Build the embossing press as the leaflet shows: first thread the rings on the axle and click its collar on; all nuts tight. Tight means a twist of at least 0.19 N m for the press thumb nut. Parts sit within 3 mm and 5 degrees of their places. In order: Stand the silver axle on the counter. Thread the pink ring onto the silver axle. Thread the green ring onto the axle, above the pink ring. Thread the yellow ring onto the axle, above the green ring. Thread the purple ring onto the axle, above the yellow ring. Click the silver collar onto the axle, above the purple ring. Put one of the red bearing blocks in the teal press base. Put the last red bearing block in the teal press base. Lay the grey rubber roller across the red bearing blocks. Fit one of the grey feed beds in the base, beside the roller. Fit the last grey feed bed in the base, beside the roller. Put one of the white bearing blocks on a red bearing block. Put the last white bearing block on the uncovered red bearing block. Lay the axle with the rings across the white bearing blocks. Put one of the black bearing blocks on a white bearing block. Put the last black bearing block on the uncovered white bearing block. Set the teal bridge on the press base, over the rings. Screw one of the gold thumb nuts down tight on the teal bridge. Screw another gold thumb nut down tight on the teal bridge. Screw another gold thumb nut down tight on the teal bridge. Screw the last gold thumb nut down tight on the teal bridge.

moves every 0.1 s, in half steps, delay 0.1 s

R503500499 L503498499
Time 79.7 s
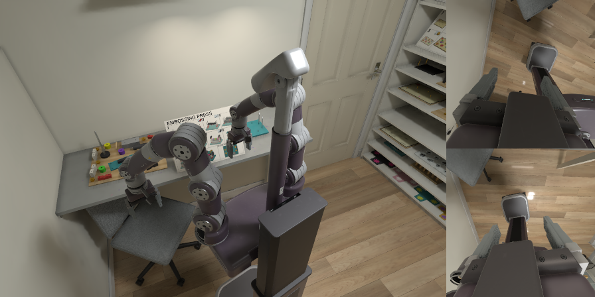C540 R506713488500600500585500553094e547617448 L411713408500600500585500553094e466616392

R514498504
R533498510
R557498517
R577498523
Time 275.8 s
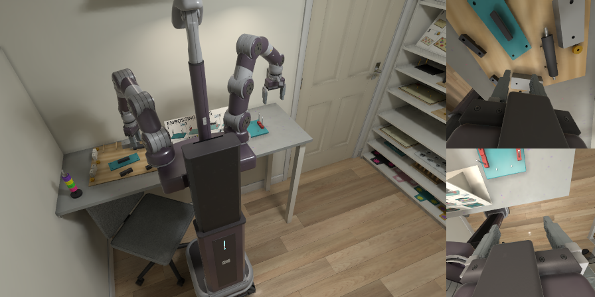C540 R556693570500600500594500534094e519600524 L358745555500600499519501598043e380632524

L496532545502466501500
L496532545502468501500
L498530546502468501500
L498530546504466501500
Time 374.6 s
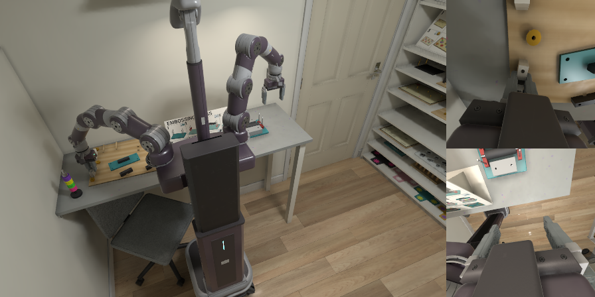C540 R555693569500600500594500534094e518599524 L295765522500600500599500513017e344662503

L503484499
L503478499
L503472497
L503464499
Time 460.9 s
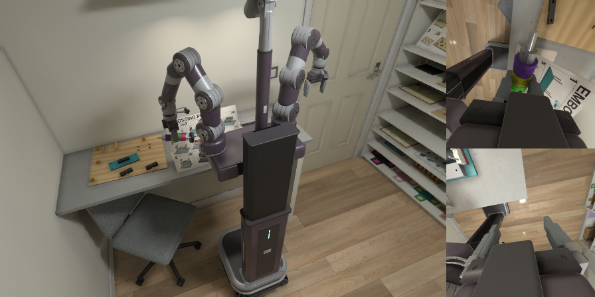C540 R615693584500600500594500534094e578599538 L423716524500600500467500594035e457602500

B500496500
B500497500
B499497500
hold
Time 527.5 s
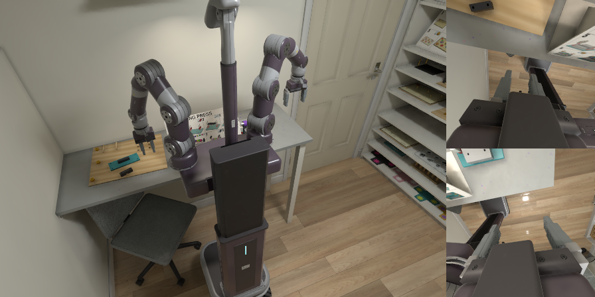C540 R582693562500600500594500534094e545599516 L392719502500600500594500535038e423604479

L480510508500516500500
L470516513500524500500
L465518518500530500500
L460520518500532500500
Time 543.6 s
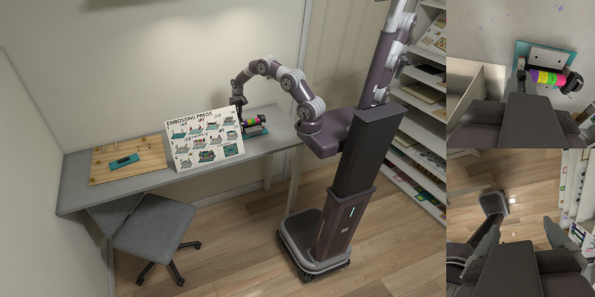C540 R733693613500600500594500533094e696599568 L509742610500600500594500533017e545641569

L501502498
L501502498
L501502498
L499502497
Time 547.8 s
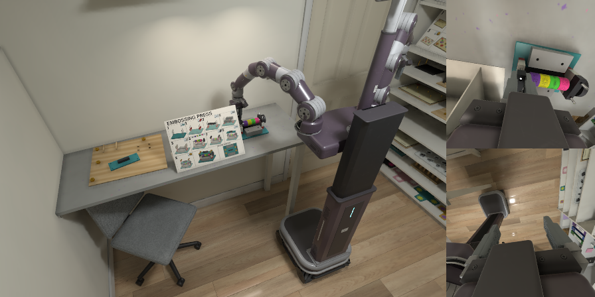C540 R733693613500600500594500533094e696599568 L509746610500600500594500533017e544645570

L501500498
L502500501
hold
L501502498
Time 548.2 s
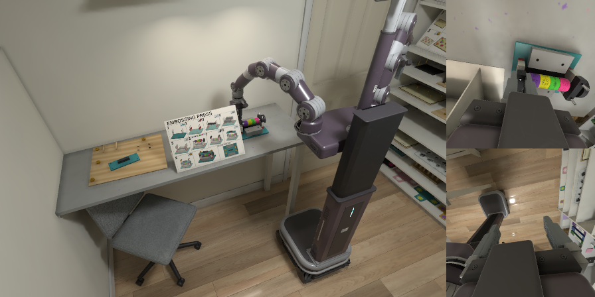C540 R733693613500600500594500533094e696599567 L509747610500600500594500533017e544645571

L501504498
L501504498
L501504498
L501504498
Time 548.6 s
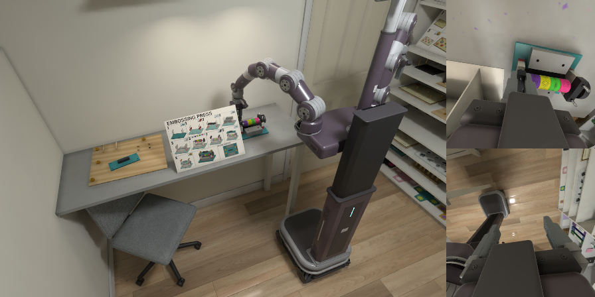C540 R733693613500600500594500533094e696599568 L509748610500600500594500533017e544646571

L501502498
L501502498
L501504498
L501504498
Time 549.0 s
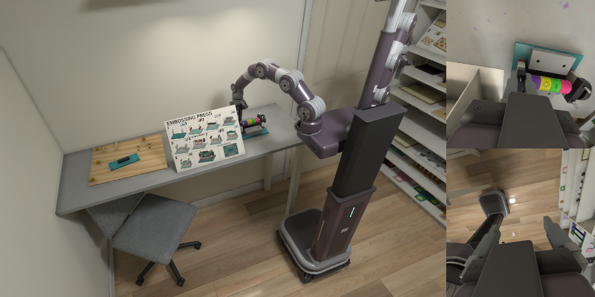C540 R733693613500600500594500533094e696599568 L509749610500600500594500533017e544647571

L501502498
L501502498
L501504498
L501504498
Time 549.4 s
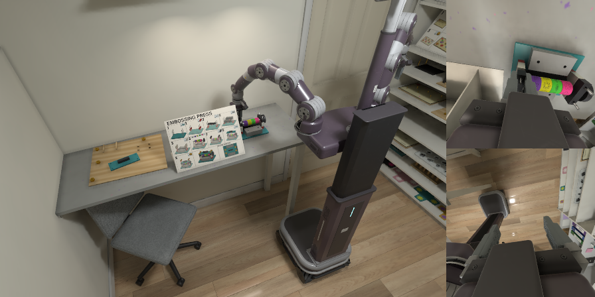C540 R733693613500600500594500533094e696599568 L509750610500600500594500533017e543647571

L501504498
L501504498
hold
L501502498
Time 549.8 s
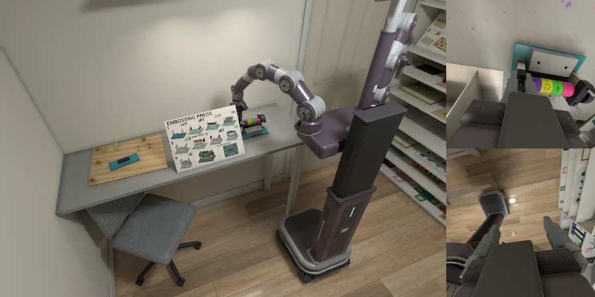C540 R733693613500600500594500533094e696599568 L509751610500600500594500533017e543648572

L501504498
L501504498
L501504498499498502500
hold
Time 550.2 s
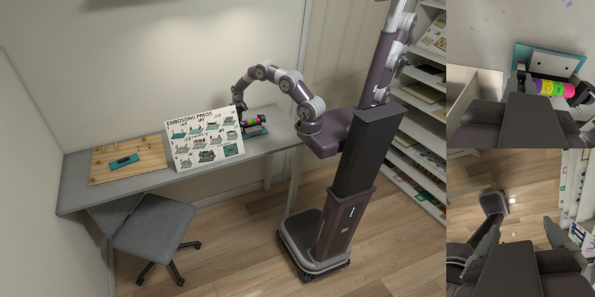C540 R733693613500600500594500533094e696599568 L509752610500600500594500533017e543649572

L501506498500500500500
hold
hold
L499504496
hold
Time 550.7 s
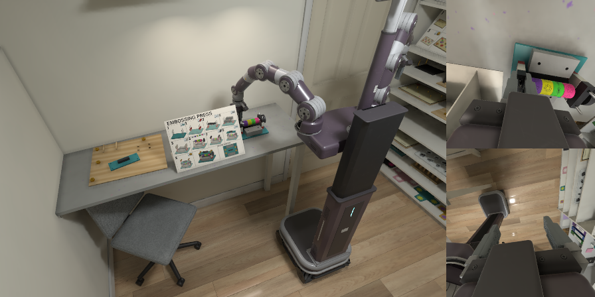C540 R733693613500600500594500534094e696599568 L509752610500600500594500533017e543649572

hold
L499498497500500500500
hold
hold
hold
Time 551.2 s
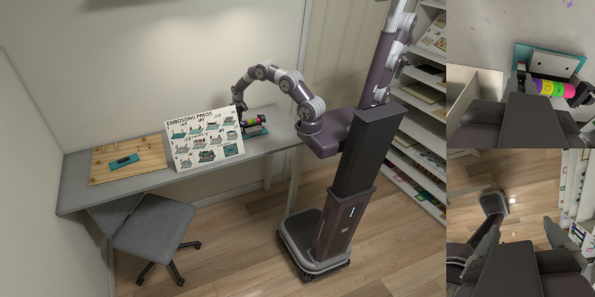C540 R733693613500600500594500534094e696599568 L509752610500600500594500533017e543649572

hold
L501500498500500500515
L501500498500500500509
hold
hold
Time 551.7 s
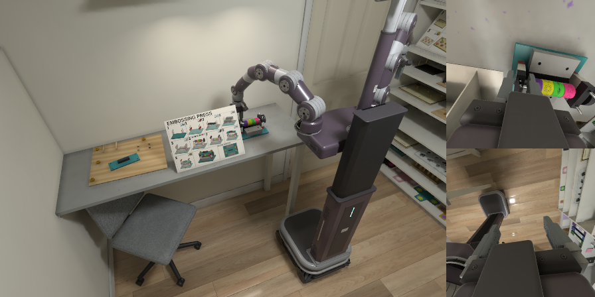C540 R733693613500600500594500533094e696599568 L509752610500600500594500533026e543649572

L501496498
L501492498
L501488498
L501482498
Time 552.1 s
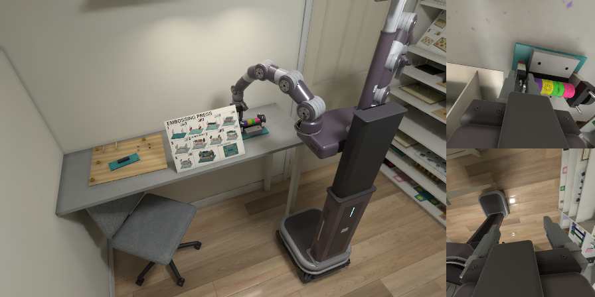C540 R733693613500600500594500533094e696599568 L509751610500600500594500533026e543648571

L501474498
L501462498
L501452498
L501450498
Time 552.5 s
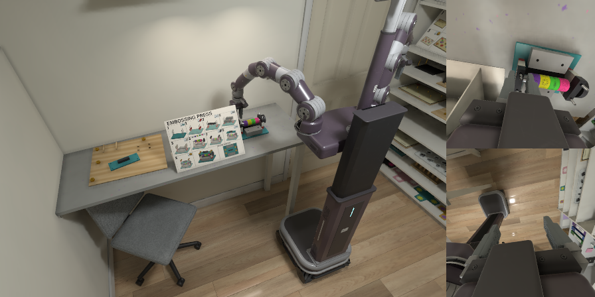C540 R733693613500600500594500533094e696599568 L509743610500600500594500533026e545643570

L501450498
L501450498
L501456498
L499474497
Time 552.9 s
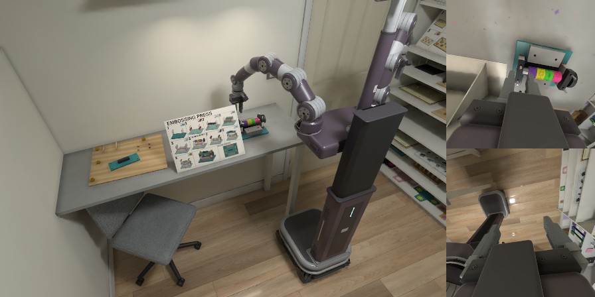C540 R733693613500600500594500533094e696599568 L509733610500600500594500533026e547636568

hold
hold
L518496489500496500500
L538488479500492500500
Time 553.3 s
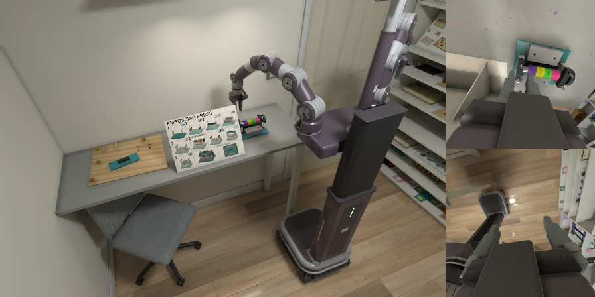C540 R733693613500600500594500533094e696599568 L510732610500600500594500534026e548635567

L558482471500488500500
L569478464500484500500
L565478454501482498500
L557482449501478498505
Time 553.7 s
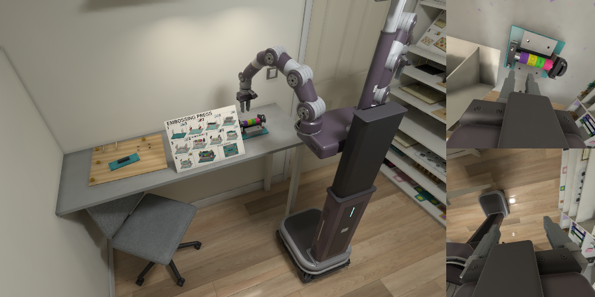C540 R733693613500600500594500533094e696599568 L523728602499600501590500545026e556624562

L542486449499474497500
L529488449499472497500
L520488445499470497500
L517488442498468499500
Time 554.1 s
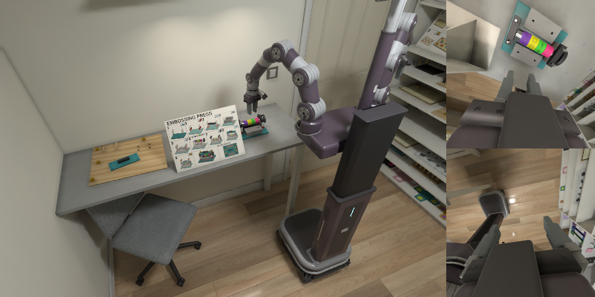C540 R733693613500600500594500534094e696599568 L530725591500600501578500562031e561617555

L517488442500468500500
L519488443500470500504
L519488441499470497500
L517488442499468497500
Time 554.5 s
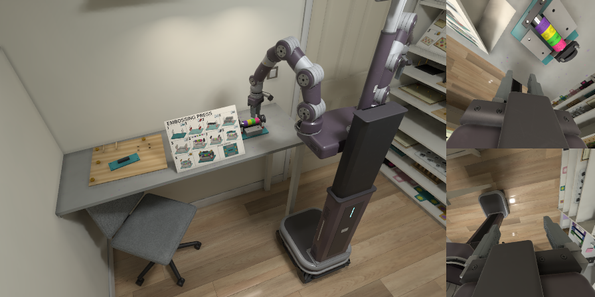C540 R733693613500600500594500533094e696599568 L534723579500600501561499579035e564612546

L516490444498470499500
L516490444498470499500
L518490445498470499500
L517488442498470499500
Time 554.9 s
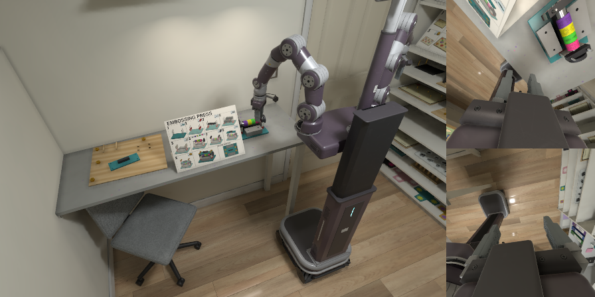C540 R733693613500600500594500533094e696599568 L538721567500600501541499591035e569608539

L517488442500470500500
L515488446500470500504
L511492459498478499500
L506496475498486499497
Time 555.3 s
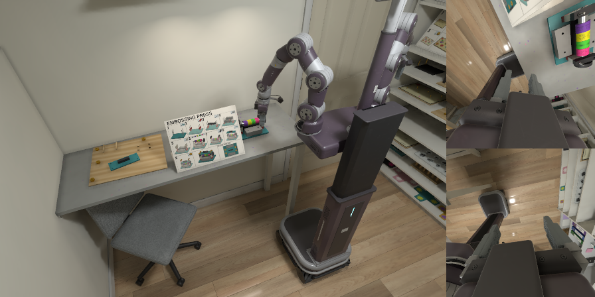C540 R733693613500600500594500533094e696599568 L542719556500600501521499598039e573605532

L502498488
hold
hold
hold
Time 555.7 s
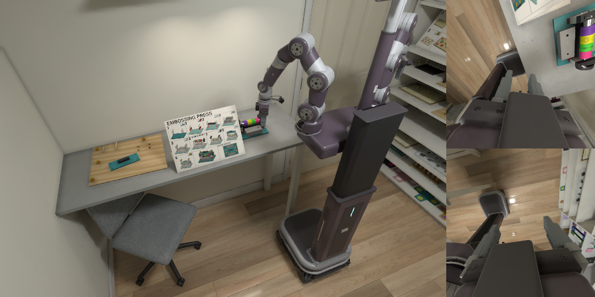C540 R733693613500600500594500533094e696599568 L542718555500600500518500598036e574604531

hold
hold
B500501500
B501506500
B501512500
